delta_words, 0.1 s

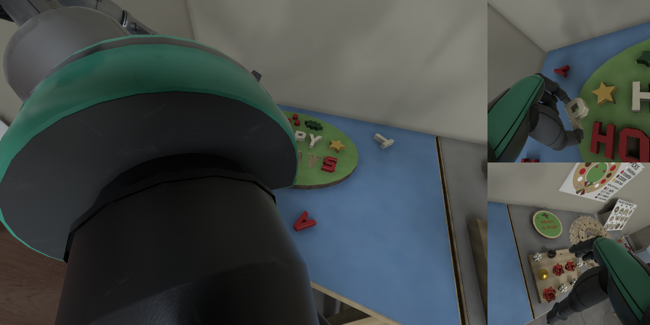R 348 119 111, 0 100 0, 94 0 33, 96, tips 15 -12 123, 21 106 124, 4 106 125, -13 107 122, -28 104 102. L -91 418 570, 0 100 1, 18 1 -98, 29, tips 15 -16 124, 15 -75 125, 7 -44 65, -10 -42 57, -21 -40 52. Base. Head 71 47. Camera 500, -6 75 66, 100 8 0

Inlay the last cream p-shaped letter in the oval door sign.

R right 0 L right 63 down 2 near 10 cw 13 close 15t501481497i502518496m500500499r500500500l500499499 B500500500
